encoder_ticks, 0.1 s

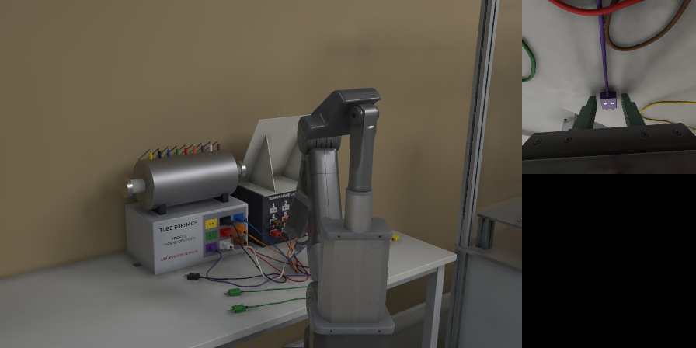R joints -10 31 111 -41 49 127, 463 -92 18, 2 -49 -87, 100 5 0, 39. Torso joints 330. Base. Camera -1228 219 781, 97 -3 -25, -2 -100 1
1937,2406,3312,1587,2608,3492,39,330,0,0,2048

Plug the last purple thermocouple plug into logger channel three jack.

1937,2406,3312,1587,2608,3491,0,330,0,0,2048
